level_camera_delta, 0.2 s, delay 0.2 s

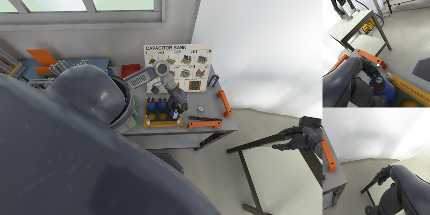R 448 409 96, -7 99 10, 80 0 60, 57, tips 15 11 125, 24 83 125, 6 83 125, -10 40 66, -22 40 59. L 80 516 293, -6 99 -12, -89 0 46, 43, tips 15 -17 124, 24 -74 125, 6 -75 125, -10 -43 56, -22 -42 51. Base. Head 43 60. Camera 624, 0 86 50, 100 0 0

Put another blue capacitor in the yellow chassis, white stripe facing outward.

R500500500500500500501t500500500i501500500m500500500r500501499l501500499 L499510500501499500485t501479496i499510499m500509498r500500500l500500500 B500500500 E499500
